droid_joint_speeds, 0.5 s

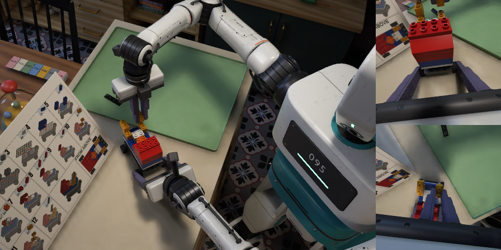R joints -37 90 47 115 -85 99 117, 345 -441 130, 0 0 -100, -100 2 0, 15. L joints 76 -12 -102 72 85 -28 -8, 372 -330 20, -1 -77 -64, -100 1 0, 89. Torso joints 351. Base. Camera 658 230 1110, -34 -48 -81, -85 52 5

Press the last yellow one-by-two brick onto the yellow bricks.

[-0.03, -0.01, -0.04, 0.01, -0.04, -0.07, 0.00, 1.00, 0.00, 0.00, 0.00, 0.00, 0.00, 0.00, 0.00, 0.38, 0.000, 0.000, 0.000, 0.000]
